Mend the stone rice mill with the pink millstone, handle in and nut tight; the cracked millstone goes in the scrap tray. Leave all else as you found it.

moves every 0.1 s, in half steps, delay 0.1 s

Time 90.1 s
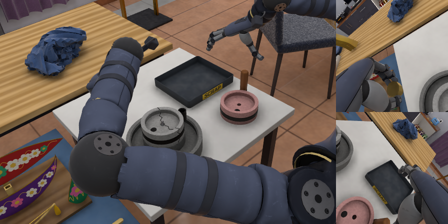C541 R538644479500600500413500549096t515464607i521630607m504630608r488631605l469625583e634620485 L449643428500600500575500434026t515475624i524435626m506434625r490457556l478458551e466595330

R448496455500520500500 L469496496500536500500
R447498453500520500500 L469498496500536500500
R447500453500520500500 L469496496500536500500e496514490
R445500454501518502500 L472496496500536500500
R445502454501518502500 L472494496501538502500
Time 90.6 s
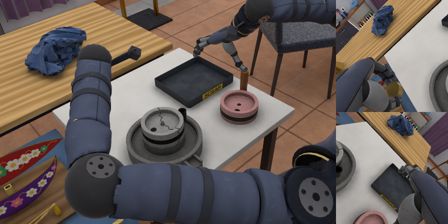C541 R524644467500600500423500564096t515464607i521630607m504630608r488631605l469625583e615616484 L441643427501600500549499413026t515475624i524435626m506434625r490457556l478458551e464600326

R446506456500518500500 L472496496501538502500
R445508457500516500500 L475498497502536499500
R444510460500514500500 L480500498502536499500
R446510459500514500500 L486500500500536500500
R447512458500516500500 L489498502499538503500e497504525
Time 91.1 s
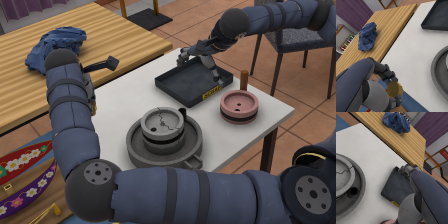C541 R509646455500600500434500575096t515464607i521630607m504630608r488631605l469625583e594613477 L434642426501600501516500401026t515475624i524435626m506434625r490457556l478458551e462605328

R446512459501516502500 L493498504501538502500
R446512459501516502500 L495498503500536500500
R445512457500516500500 L494498502500536500500
R445512457500514500500e439486444 L494498502500538500500
R445512457500514500500e446470440 L497500502500536500500
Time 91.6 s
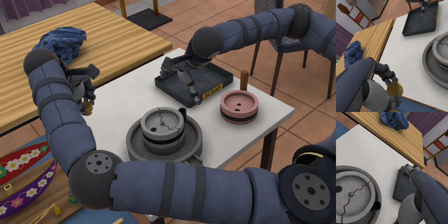C541 R494649443500600500446500584096t515464607i521630607m504630608r488631605l469625583e576612465 L431642427500600501481501402025t515475624i524435626m506434625r490457556l478458551e462608336

R446510459501516502500e449468433 L497498502498536501500t501480494m501508497
R453508463501514502500 L497498502498532501500
R466506472501510502500 L497500502500524500500
R480504484 L499498503500514500500
R494502494500502500500
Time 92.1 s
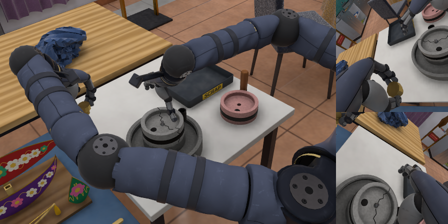C541 R481652433500600500457500590096t515464607i521630607m504630608r488631605l469625583e563607449 L430642427500600501453501412026t514475624i524435625m507434625r490457556l478458551e463609347

hold
hold
L500498500500500500500
R500498500
hold
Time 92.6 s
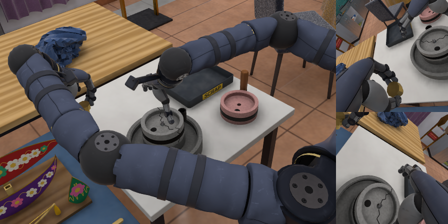C541 R480652432500600500458500591096t515464607i521630607m504630608r488631605l469625583e562607447 L430642427500600500451500413026t514475624i524435625m507434625r490457556l478458551e463609348

R502504499
R502516499
R500526500
R500534500 L500500500
R502540499
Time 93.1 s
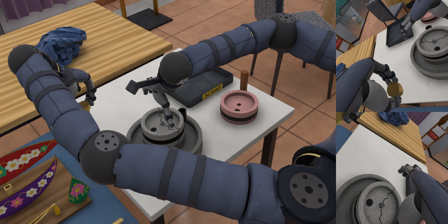C541 R480656432500600500458500591096t515464607i521630607m504630608r488631605l469625583e562609448 L430642427500600500451500413026t514475624i524435625m507434625r490457556l478458551e463609348

R502542499
R502540499 Lt503480494i498512496
R502540499
R501534502
R501526502
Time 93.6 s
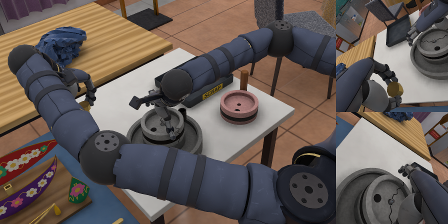C541 R480667432500600500458500591096t515464607i521630607m504630608r488631605l469625583e561614449 L430642427500600500451500413026t515475624i524435625m507434625r490457556l478458551e463609348

R500514500
R502506499
hold
hold
hold
Ri500495504m500495504r500494505l502496505
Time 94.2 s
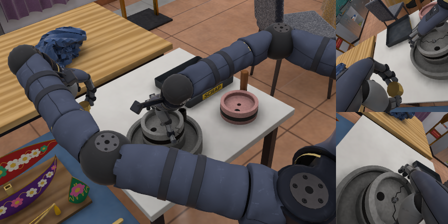C541 R480670432500600500458500591096t515464606i521630607m504630608r488631605l469625583e561616449 L430642427500600500451500413026t515475624i524435625m507434625r490457556l478458551e463609348

hold
Ri500496504m500495504r500494505l502496505
Ri500496503m500495504r500494504l501495505
Ri500496504m500495504r500494504l501495505
Ri500495504m500495504r500495504l501496504
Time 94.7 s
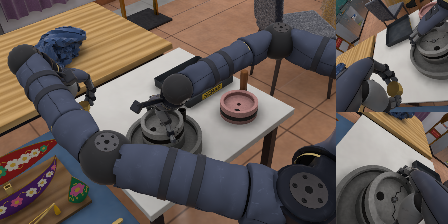C541 R480670432500600500458500591096t515464606i521623612m504623614r488622612l471618591e561616449 L430642427500600500451500413026t515475624i524435625m507434625r490457556l478458551e463609348

Ri500495503m500495503r500496503l500496504
Ri500494504m500495503r500495503l500496504
Ri500499500m500496503r500495503l500495504
Ri500501499m500496503r500495503l500495504
Ri500501499m500496503r500496503l500496503
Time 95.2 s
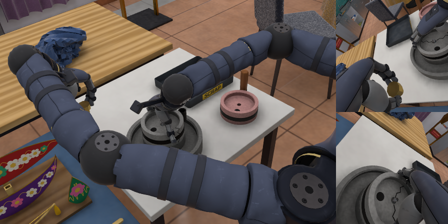C541 R480670432500600500458500591096t515464606i521620615m504616619r488615617l472611597e561616449 L430642427500600500451500413026t515475624i524435625m507434625r490457556l478458551e463609348

Rt500505504i500496502m500499500r500499501l500499500
Ri500496502l500501499
hold
Ri500499501
Rt500502501
Rt500500499i500499500m500500501l500499501
Rt500498498i500501499m500502499r500502499l500501499
Ri500503498m500503498r500503498l500502498 Lt504480494
Ri500504497m500504497r500505497l500504497
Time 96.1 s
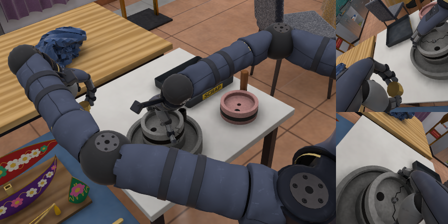C541 R480670432500600500458500591096t515463606i521619615m504617620r488614618l471610598e561616449 L430642427500600500451500413026t515475624i524435625m507434625r490457556l478458551e463609348

Ri500508493m500509492r500509494l500508493
Rt500501501i500507494m500511491r500515488l498511489
Rt499501501l499508491
Rt500501500i500503498m500504496 Lt501480494m499508497
Rt500501500l499504496
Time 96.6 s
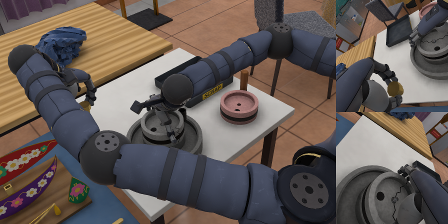C541 R480670432500600500458500591096t515463606i521628608m504629610r488629607l471620589e561616449 L430642427500600500451500413026t517475624i524434625m507434625r490457556l478458551e463609348

R500500500500500500500l499504496
R502498499497500499500l499504496
R502496496494500499500
R504494495494500499500
R503494493496500498500
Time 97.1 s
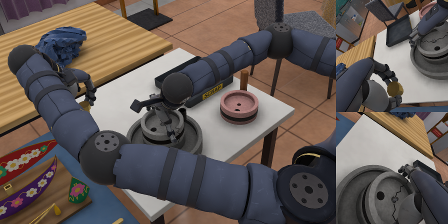C541 R480669431501600497458503591096t515464606i521630607m504630608r488631604l469625584e562616449 L430642427500600500451500413026t516475624i524434625m506434625r490457556l478458551e463609348

R503494493495500496500
R503496493t500499500
R502498499497500499500
R502498499
hold
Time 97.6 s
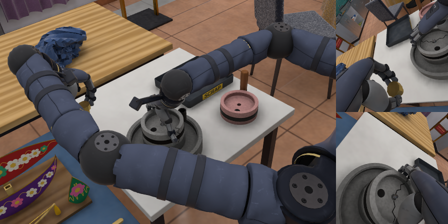C541 R481668430503600494458507590096t515464606i521630607m504630608r488631604l469625583e562616449 L430642427500600500451500413026t516475624i524434625m506434625r490457556l478458551e463609348

hold
hold
Rt500504504i500496504m500496504r500495504l501497504
Rt500505505i500495505r500494505l501496505 Lt501481495
Ri500494505m500496504r500494505l501497504
Rt500503503i500493505m500495504r500495504l501497504
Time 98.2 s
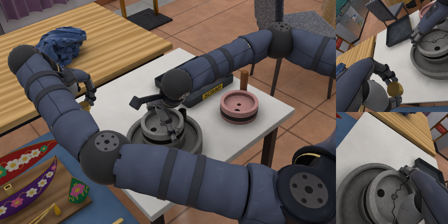C541 R481668430503600494458507590096t515467610i521626611m504626611r488626609l470622587e562616449 L430642427500600500451500413026t515475624i524435625m506434625r490457556l478458551e463609348

Rt500503502i500499500m500495504r500495504l501496504
Rt500503502m500495504r500495504l501496504
Rt500503502m500501500r500495504l501496504
Rt500503502m500501499r500495504l501497503
Rt500503502r500497502l500496504
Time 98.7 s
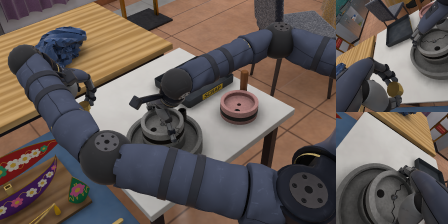C541 R481668430503600494458507590096t515472614i521625611m504624615r488620614l472617593e562616449 L430642427500600500451500413026t515475624i524435625m506434625r490457556l478458551e463609348

Rt500503501r500499500l500495504
Rt500503502l500495504
Rt500503502l500495503
Rt500503502l500495503
Rl500497502
Rl500501500
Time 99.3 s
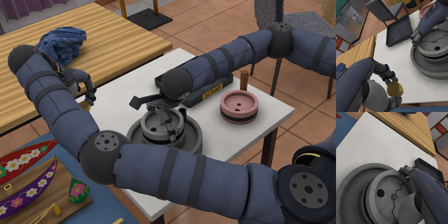C541 R481668430503600494458507590096t515477617i521625611m504625614r488620614l471608599e562616449 L430642427500600500451500413026t515475624i524435625m506434625r490457556l478458551e463609348

hold
Rt500501501
hold
Rt500507502i500496502m500496501r500499500l500506495
Rt501523506i499488506m500491503r500498501
Rt502540506i499480508m500487504r500496502
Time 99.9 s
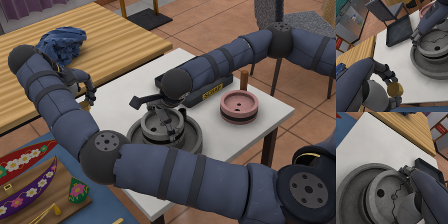C541 R481668430503600494458507590096t515483619i521624611m504624614r488620614l471613596e562616449 L430642427500600500451500413026t515475624i524435625m506434625r490457556l478458551e463609348

Rt503541504i499479508m500486504r500495502
Ri499479508m500486504l501500500
Rm500485504
Rr501494502l500499501
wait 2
R500496500i499479508r501493503l500501499
R500490500
R500486500
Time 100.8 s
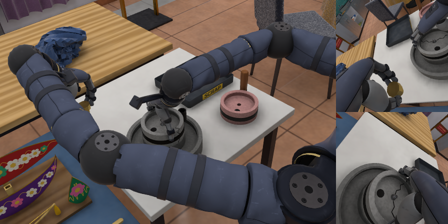C541 R481668430503600493458507590096t515490622i521622612m504623614r487618614l472615595e562616449 L430642427500600500451500413026t515475624i524435625m506434625r490457556l478458551e463609348

R500480500t501537502r501495502
R502476499
R501472497
R501474497 Lt501480494
R501476497
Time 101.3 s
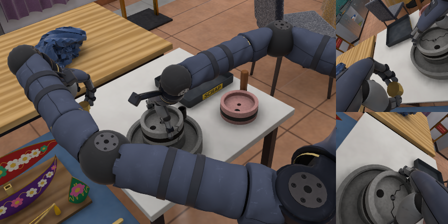C541 R481666430503600493458508590096t515490622i521621613m504622615r487618615l472614595e562614449 L430642428500600500451500413026t515475624i524435625m506434625r490457556l478458551e463609348

hold
R502476499
hold
hold
R501484497
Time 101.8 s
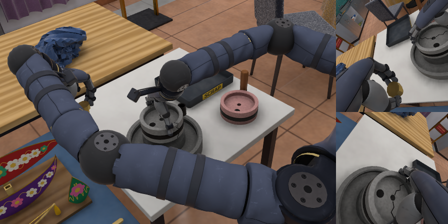C541 R481663430503600493458508590096t515490622i521621613m504622615r487618615l472614595e562613449 L430642428500600500451500413026t514475624i524435625m506434625r490457556l478458551e463609348

R502478499t500537502i500480508
R502468499
R503464498
R503462498
R504464500 L503496498
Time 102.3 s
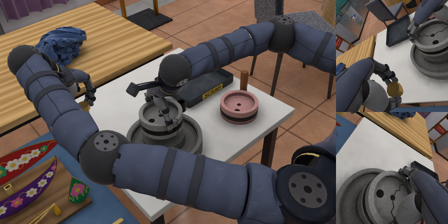C541 R481658430503600493458508590096t515490622i521621613m505622615r487617615l472615595e562611448 L430642428500600500451500413026t514475624i524435625m506434625r490457556l478458551e463609348

R503464501
R503466501
R503470498
R503476498
hold
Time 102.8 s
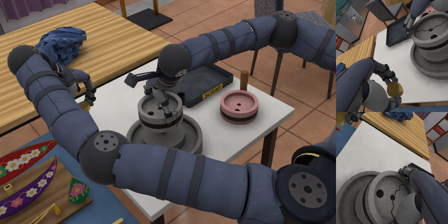C541 R481652430503600493458508590096t515490622i521621613m505622615r487617615l472615595e562607448 L430642427500600500451500413026t514475624i524435625m506434625r490457556l478458551e463609348

hold
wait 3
R506488498
R506488498503500501500
Rt499536502i499480507m500485504
hold
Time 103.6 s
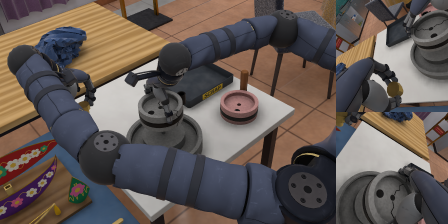C541 R481652430503600493458507590096t515490622i522621613m505622615r487617615l472615595e563607448 L430642428500600500451500413026t514475624i524435625m506434625r490457556l478458551e463609348

hold
R507490515
R514490534
R521490555500498500500
R524490568
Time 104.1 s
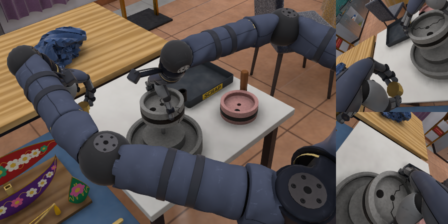C541 R483652435503600494458507590096t514490622i521620613m505621615r487617615l472615595e564607450 L430642427500600500451500413026t514475624i524435625m506434625r490457556l478458551e463609348

R524490572501496502500
R525492569
R525496567503498501500
R525498567502498499500
R526502568
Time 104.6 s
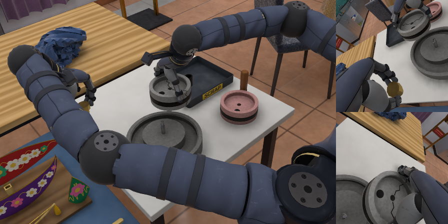C541 R489653454503600494455507589096t514490622i521620613m505621615r487617615l472615595e574608462 L430642428500600500451500413026t514475624i524435625m506434625r490457556l478458551e463609348

R526504571501498502500t501537502i499481507m499486503r502496501
R525506569501496502500e537520533 Lt503480495
R524506565
R526506564502498499500r501494503
R524504565503498501500
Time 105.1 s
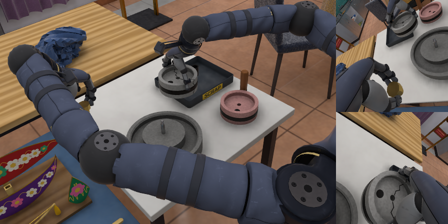C541 R495657474503600493453507588096t515490622i521620613m505621615r488617615l472615595e584612471 L430642428500600500451500413026t515475624i524435625m506434625r490457556l478458551e463609348

R524506565503498501500
R525508567501498502500t501536502r501499500
R525506567501498502500
R524506568503498501500
R524510565502498499500r502496502
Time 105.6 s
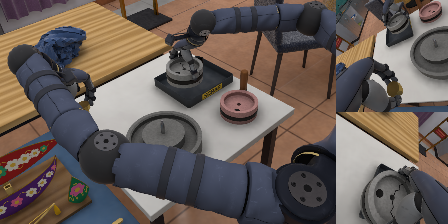C541 R501662493503600494451507587096t515490622i521620613m504621615r488618615l472615595e592616476 L430642428500600500451500413026t515475624i524435625m506434625r490457556l478458551e463609348

R525514562r501495502
R523520559501498502500
R520526554r501498500
R516522540
R510512524r501496501
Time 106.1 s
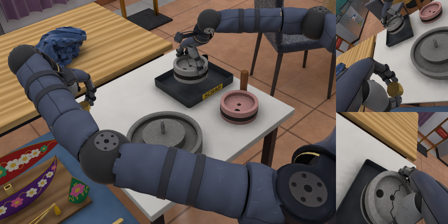C541 R506670509504600493450508586096t515490622i521620613m504621615r488617615l472615595e597621479 L430642428500600500451500413026t515475624i524435625m506434625r490457556l478458551e463609348

R504500507t500536502r501492503
R503492501503500501500
R501486497
Rr501495502
hold
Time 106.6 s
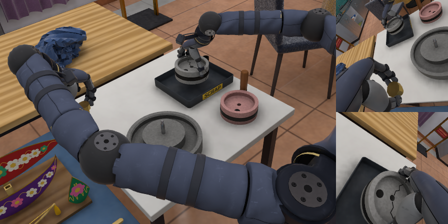C541 R507673512504600494449507586096t515490622i521620613m504621615r488616615l472615595e598623480 L430642428500600500451500413026t515475624i524435625m506434625r490457556l478458551e463609348

hold
R501486497
R500484496
hold
hold
hold
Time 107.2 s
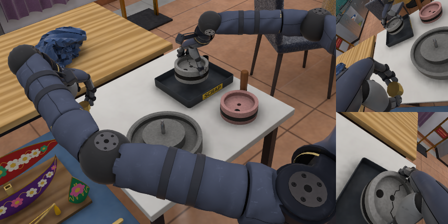C541 R506672511504600494449507586096t515490622i521620613m504621615r488617615l472615595e598622479 L430642428500600500451500413026t515475624i524435625m506434625r490457556l478458551e463609348

R502502496
R502514496
R502520499
R502518499
R501518497
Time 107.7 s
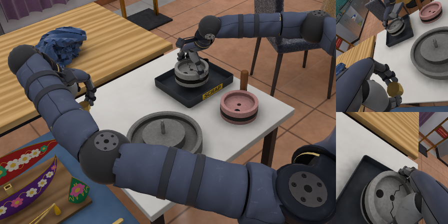C541 R506677511504600494449507586096t515490622i521620613m504621615r488617615l472615595e598624479 L430642428500600500451500413026t515475624i524435625m506434625r490457556l478458551e463609348

R501514497t499536502
R501510497
R502506496
R502500496
R503496498
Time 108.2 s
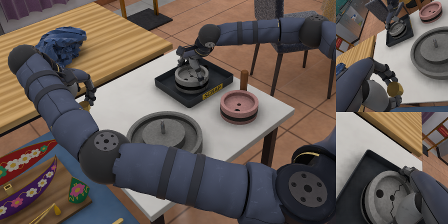C541 R506683511504600494450507586096t515490622i521620613m504621615r488617615l472615595e597628479 L430642428500600500451500413026t515475624i524435625m506434625r490457556l478458551e463609348

R502496499
R502498499t499536502i500482506
hold
Lt501480494
hold
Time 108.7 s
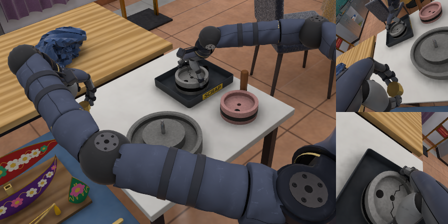C541 R506684511503600495449506586096t515489622i521620614m504621615r488617615l472615595e598628479 L430642427500600500451500413026t515475624i524435625m506434625r490457556l478458551e463609348

hold
R503502498t498518503i500492504m500493502r501497501
R502500496t500499500i500500501m500500501r500500501l500501500
R502498496t500499499i500501499m500502499r500502499l500501499
Rt500497499i500502498m500502498r500503498l500503497
Rt499497498i500502497m500503496r500504496
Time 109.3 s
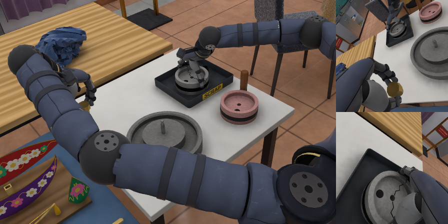C541 R506684511503600495450506586096t515487621i522622613m504623615r488618615l472615594e598628479 L430642427500600500451500413026t514475624i524435625m506434625r490457556l478458551e463609348

Rt502491495i500503497m500506493r500508493l498507493
R502500499t498482490i499505497m500506495r500509493l498508491
Rt500483489i499505497r500508494l498506493
R501502502t500488491
R501504502t501495495r500502498
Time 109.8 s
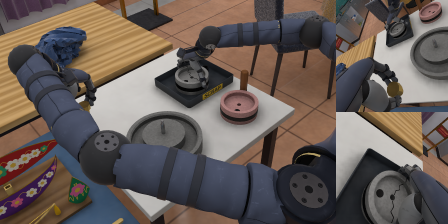C541 R507684511503600495449506586096t514469612i521628608m504630608r487628606l470624585e598628479 L430642427500600500451500413026t514475624i524435625m506434625r490457556l478458551e463609348

R501504502r500501499
Rt500498498
Rt500499499
hold
R500496500
R500480500
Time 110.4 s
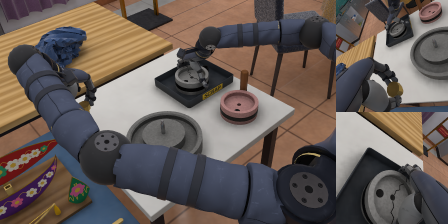C541 R507685511504600495449506586096t515464606i521629607m504630608r487631605l470624585e598628479 L430642427500600500451500413026t514475624i524435625m506434625r490457556l478458551e463609348

R502462499
R503444493498496501500
R507434484498492501500
R515436467500486500500
R522448453499478498500
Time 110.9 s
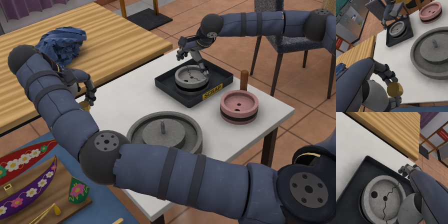C541 R508672509503600494446507584096t515464606i521629607m504630608r487631604l470624585e599623480 L430642427500600500451500413026t514475624i524435625m506434625r490457556l478458551e463609348

R528458442500474500500
R530468439500472500500
R532472438499470498500
R534476438499468498500
R540482439500468500500
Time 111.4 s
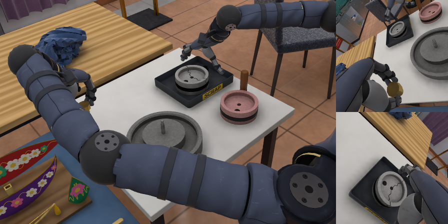C541 R516662493505600496426507567096t515464606i521629607m504630608r487631604l470624585e611618483 L430642427500600500451500413026t514475624i524435625m506434625r490457556l478458551e463609348

R546488442498468501500 Lt503480494
R555496444497470499500
R559504447499470498500
R559508451499470498500
R558510454497472499500
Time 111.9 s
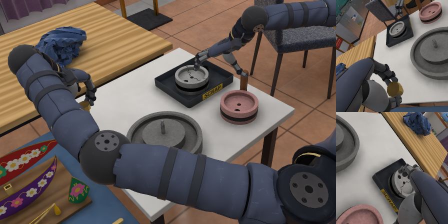C541 R530661478506600498410506543096t515464606i521629607m504630608r487631604l470624585e626618485 L430642427500600500451500413026t515475624i524435625m506434625r490457556l478458551e463609348

R558512457497472499500
R556520458499472498500
R546538468500478500500
R533554481500486500500
R520552494497492499500
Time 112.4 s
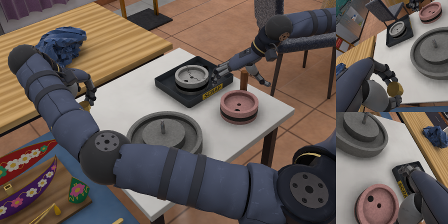C541 R544668468506600499402506521096t515464606i521629607m504630608r487631604l470624585e641623485 L430642427500600500451500413026t515475624i524435625m506434625r490457556l478458551e463609348

R508538502
R502520503
hold
hold
hold
hold
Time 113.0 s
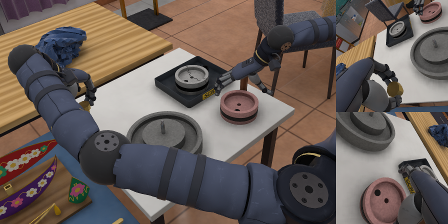C541 R546675468507600498402507519096t515464606i521629607m504630608r487631604l470624585e644627484 L430642427500600500451500413026t515475624i524435625m506434625r490457556l478458551e463609348

hold
R500498500
hold
R500498500
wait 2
R501508502
R499518503
R500526504e500504500
R502532503
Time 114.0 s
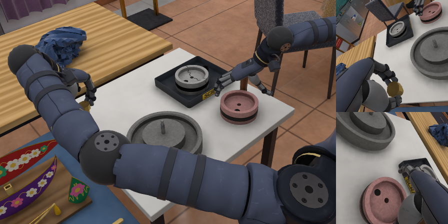C541 R545676469507600498402507519096t515464606i521629607m504630608r487631604l470624585e644627484 L430642427500600500451500413026t515475624i524435625m506434625r490457556l478458551e463609348

R503534505
R502534503
R501528502
R500518500
R500508500
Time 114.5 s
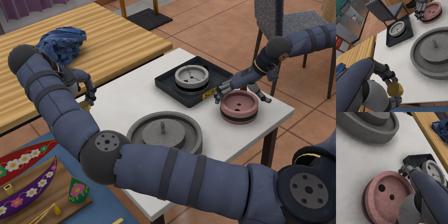C541 R546685470507600498402507519096t515464606i521629607m504630608r487631604l470624585e645630484 L430642427500600500451500413026t515475624i524435625m506434625r490457556l478458551e463610348

R500502500
hold
hold
Rt500505505i500495505m500495505r500495504l502495506
hold
Rm500495504r500495504l501495505
